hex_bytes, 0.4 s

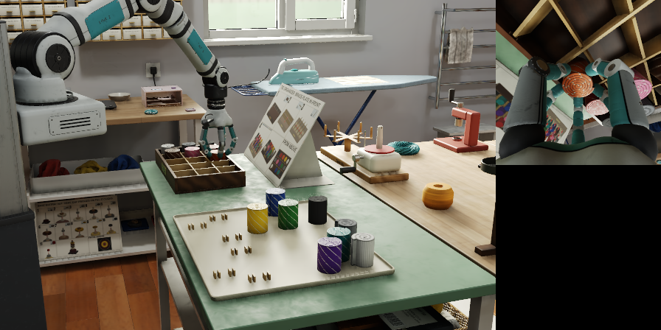R -108 524 1936, 0 100 0, -31 0 95, 47, tips 0 -32 146, 30 -10 146, 18 25 147, -18 25 146, -30 -10 146. Base. Camera 1396, 0 28 96, 100 1 0

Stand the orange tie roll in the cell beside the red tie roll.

80C8007FE800800800AFF80076A8338D17BE8538738A98477948A68467327D484E800800800
